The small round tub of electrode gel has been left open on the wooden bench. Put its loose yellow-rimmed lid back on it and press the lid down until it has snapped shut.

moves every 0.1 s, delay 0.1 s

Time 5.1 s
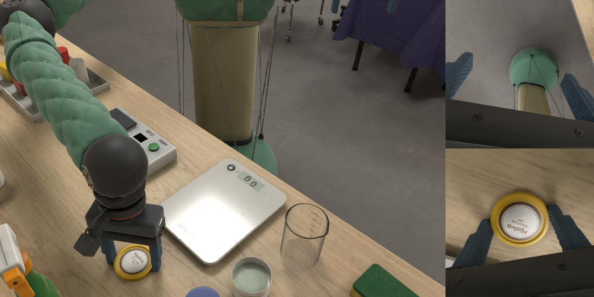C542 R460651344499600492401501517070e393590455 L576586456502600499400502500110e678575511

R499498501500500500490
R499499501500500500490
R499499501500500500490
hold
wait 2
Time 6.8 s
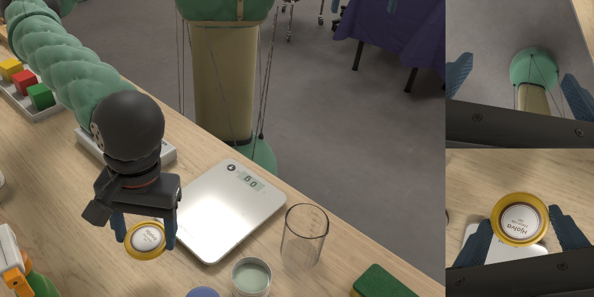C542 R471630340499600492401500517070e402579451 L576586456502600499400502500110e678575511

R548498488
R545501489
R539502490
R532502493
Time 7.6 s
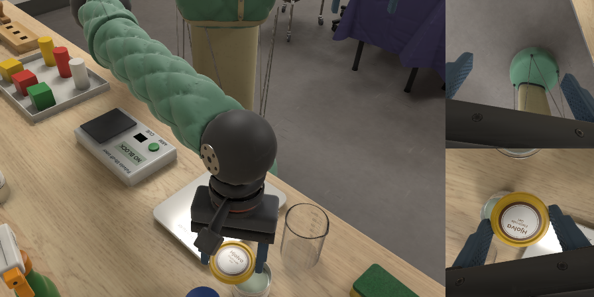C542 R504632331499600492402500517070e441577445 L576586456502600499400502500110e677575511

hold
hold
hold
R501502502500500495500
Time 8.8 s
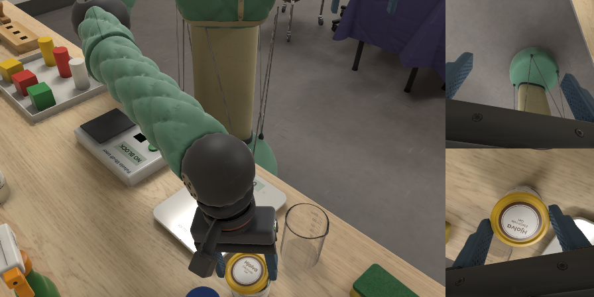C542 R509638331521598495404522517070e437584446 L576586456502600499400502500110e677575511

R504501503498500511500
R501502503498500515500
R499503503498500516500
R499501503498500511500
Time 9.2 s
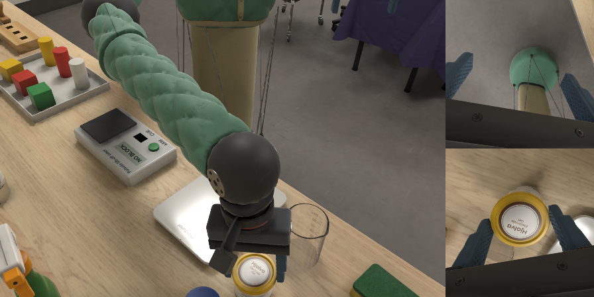C542 R511639331506600493402507517070e445581446 L576586456502600499400502500110e677575511

hold
hold
R498502502
R499504502
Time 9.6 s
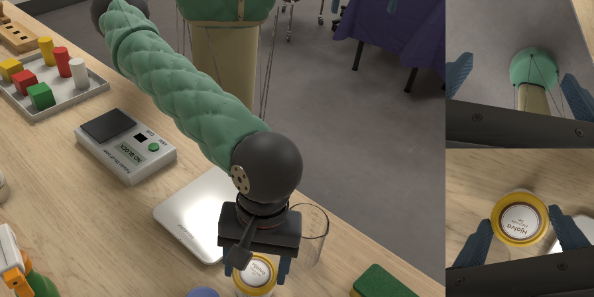C542 R511640331499600492401501517070e446580446 L576586456502600499400502500110e677575510

R499506502
R499509502
R499510502
R498511502
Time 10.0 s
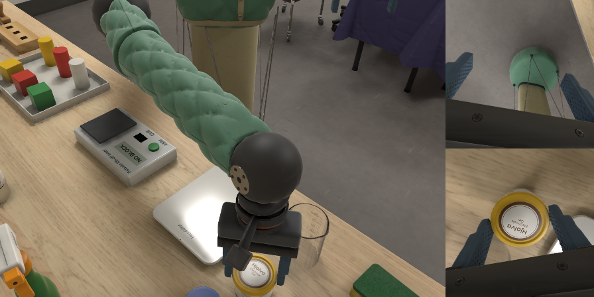C542 R511640331499600491401501517070e447581446 L576586456502600499400502500110e677575511

hold
hold
R499505502
R499500502500500500522
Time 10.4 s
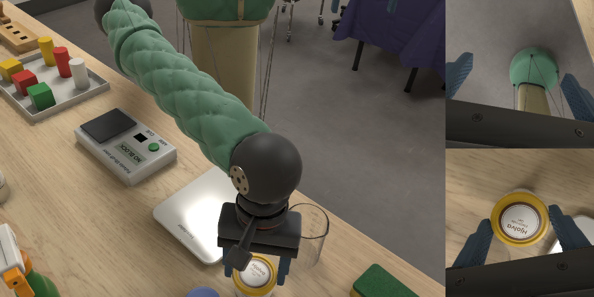C542 R511640331499600491401501517070e448581446 L576586456502600499400502500110e677575510

R499499502
hold
hold
R499493504
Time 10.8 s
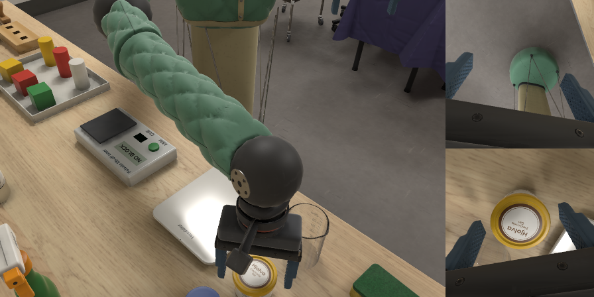C542 R511641331499600492401500517092e447581446 L576587456502600499400502500110e677575510

R499485503
R498476503
R498466503
R499459504
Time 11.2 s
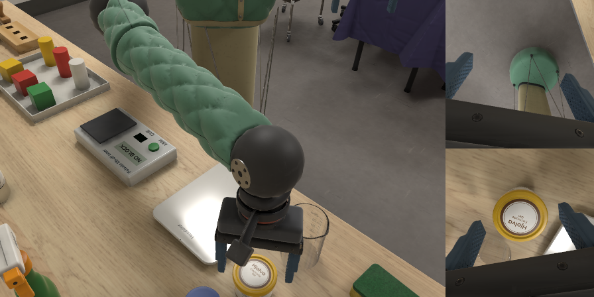C542 R511636331499600491401501517092e446578446 L576586456502600499400502500110e677575511

R500460504e520488501
R500470505e522492500
R499485504
hold
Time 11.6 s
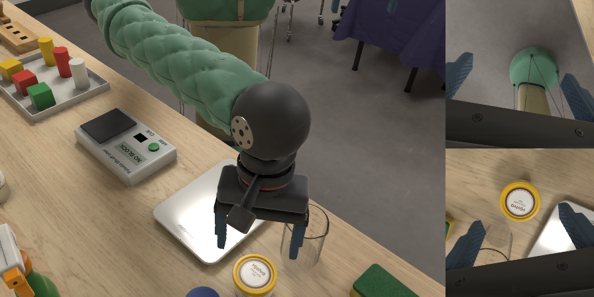C542 R511622332499600492401501517092e445573445 L576586456502600499400502500110e677574511

hold
hold
hold
hold
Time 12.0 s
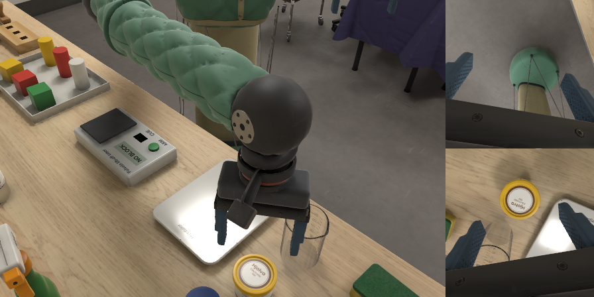C542 R511620332499600492401501517092e445572445 L576586456502600499400502500110e677574511

hold
hold
hold
hold
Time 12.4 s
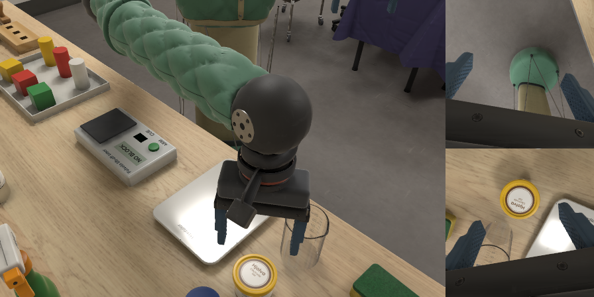C542 R511620332499600491401501517092e444572445 L576586456502600499400502500110e677574511

hold
R499498502
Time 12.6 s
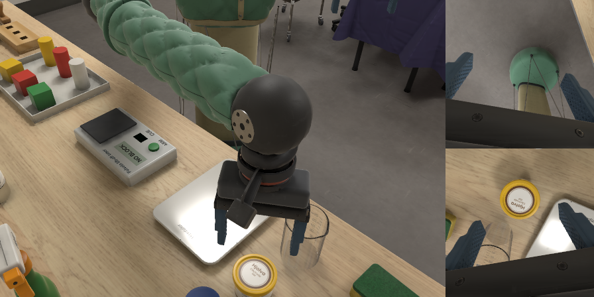C542 R511620332499600492401501517092e444572445 L576586456502600499400502500110e677574511

hold
hold
hold
hold
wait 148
done
